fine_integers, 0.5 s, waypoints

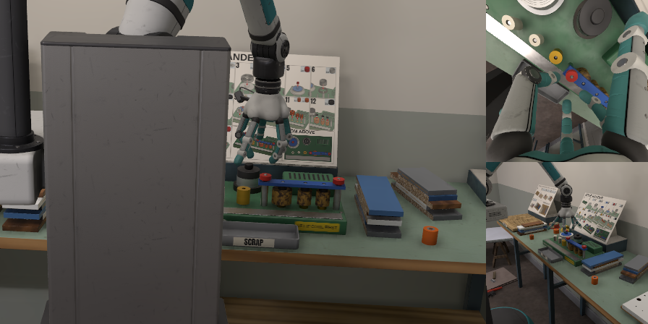R 473 -284 131, 0 0 -100, -35 -94 0, 46, tips 0 -31 147, 109 -35 133, 18 25 147, -18 25 147, -109 -35 133. Base. Camera -1178 -19 646, 94 -12 -31, -11 -99 5
47334,-28433,13096,30864,-5616,-16,4558,0,-3098,14676,10932,-3510,13253,1814,2477,14657,-1813,2475,14657,-10924,-3504,13261,0,0,0

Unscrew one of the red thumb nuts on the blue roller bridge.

47488,-28759,11777,29058,-11967,-27,4571,0,-3091,14678,11302,-3622,12878,1865,2457,14626,-1863,2455,14626,-11296,-3616,12884,-2,0,0
